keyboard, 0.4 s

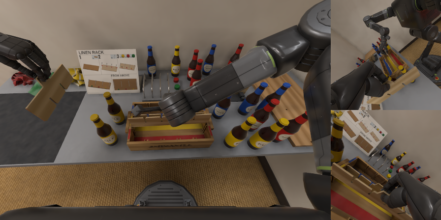R 15 430 312, 4 100 9, -7 -8 99, 1, tips 15 38 124, 21 54 125, 4 54 125, -12 49 122, -28 51 109. L -394 261 325, 11 99 -1, -99 11 3, 0, tips 13 -41 124, 16 -55 125, 4 -56 125, -12 -51 122, -28 -53 110. Base. Head 0 52. Camera 1412, 0 79 61, 100 0 0

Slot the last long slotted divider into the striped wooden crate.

R> f7 x1
